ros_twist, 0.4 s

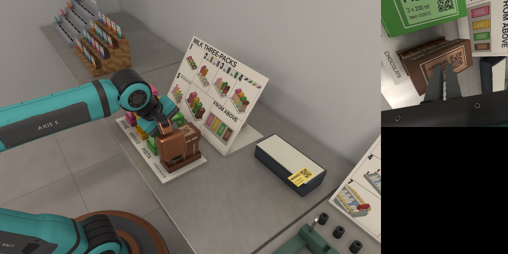R 381 -1 148, 53 1 -85, 85 2 53, 6. Base. Camera 80 -555 694, 42 64 -64, 84 -54 0

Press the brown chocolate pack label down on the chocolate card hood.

twist: {linear: {x: 0.014, y: -0.032, z: 0.064}, angular: {x: -0.03, y: -0.05, z: -0.02}}
gripper: {position: 0.008}
cmd_vel: {linear: {x: 0.000, y: 0.000}, angular: {z: 0.000}}
